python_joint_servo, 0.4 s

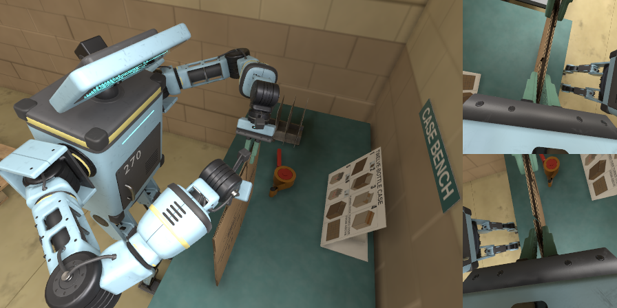R joints 109 38 -81 100 113 -74 -26, 447 -68 452, 0 53 -85, 100 0 0, 12. L joints 113 36 -86 98 116 -74 -28, 450 64 454, -1 -49 -87, -100 1 0, 11. Torso joints 507. Base. Camera 569 -507 1070, -21 66 -72, 94 33 4
right.servo_j([1.894, 0.662, -1.410, 1.753, 1.975, -1.285, -0.459])
right.gripper.move(0.012)
left.servo_j([1.975, 0.628, -1.499, 1.710, 2.019, -1.291, -0.482])
left.gripper.move(0.011)
torso.move(0.507)
base.move(0.000, 0.000, 0.000)

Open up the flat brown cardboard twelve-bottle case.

right.servo_j([1.893, 0.662, -1.416, 1.751, 1.970, -1.292, -0.458])
right.gripper.move(0.000)
left.servo_j([1.977, 0.630, -1.499, 1.707, 2.017, -1.290, -0.480])
left.gripper.move(0.000)
